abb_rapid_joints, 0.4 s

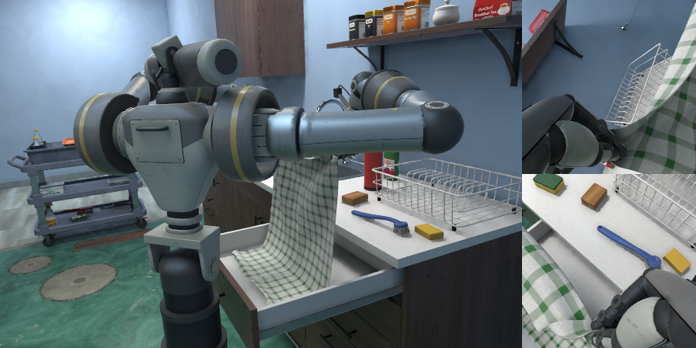R joints 86 87 -69 123 102 -85 79, 388 -296 1191, -30 59 -75, 71 -39 -59, 0, tips 12 30 105, 20 39 104, 5 39 105, -8 36 47, -18 35 43. L joints 113 24 -119 71 -19 31 106, 672 -11 1226, 33 -27 -90, -14 93 -33, 0, tips 13 -41 104, 20 -38 104, 6 -43 107, -9 -36 47, -18 -35 43. Torso joints 324. Camera -672 -493 1425, 90 37 -25, 36 -93 -6
T_ROB_R: MoveAbsJ [85.9,87.3,-69.3,123.4,102.0,-85.1,79.0], vmax, fine, tool0;
T_ROB_R: g_MoveTo 0.0;
T_ROB_R: Set_thumb [12.0,30.4,105.3];
T_ROB_R: Set_index [20.0,38.6,104.4];
T_ROB_R: Set_middle [5.5,38.6,105.5];
T_ROB_R: Set_ring [-8.1,35.8,46.7];
T_ROB_R: Set_little [-18.2,35.0,42.7];
T_ROB_L: MoveAbsJ [113.3,23.6,-118.5,70.8,-19.2,31.4,106.4], vmax, fine, tool0;
T_ROB_L: g_MoveTo 0.0;
T_ROB_L: Set_thumb [13.2,-40.9,104.2];
T_ROB_L: Set_index [20.4,-37.9,104.0];
T_ROB_L: Set_middle [5.5,-42.8,107.2];
T_ROB_L: Set_ring [-8.8,-35.7,46.8];
T_ROB_L: Set_little [-18.4,-34.7,42.8];
Set_torso [324.0];

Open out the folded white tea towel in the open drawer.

T_ROB_R: MoveAbsJ [94.2,83.0,-60.6,131.7,108.9,-97.9,98.1], vmax, fine, tool0;
T_ROB_R: Set_thumb [15.4,57.7,93.3];
T_ROB_R: Set_index [15.2,27.2,99.0];
T_ROB_R: Set_middle [3.1,26.5,97.8];
T_ROB_R: Set_ring [-8.2,35.6,46.8];
T_ROB_R: Set_little [-17.8,34.6,43.0];
T_ROB_L: MoveAbsJ [121.5,30.8,-118.2,75.1,-17.0,43.8,110.3], vmax, fine, tool0;
T_ROB_L: Set_thumb [15.8,-64.5,92.3];
T_ROB_L: Set_index [16.5,-30.0,100.1];
T_ROB_L: Set_middle [3.5,-27.1,97.9];
T_ROB_L: Set_ring [-9.0,-35.9,46.5];
T_ROB_L: Set_little [-18.0,-34.7,42.8];
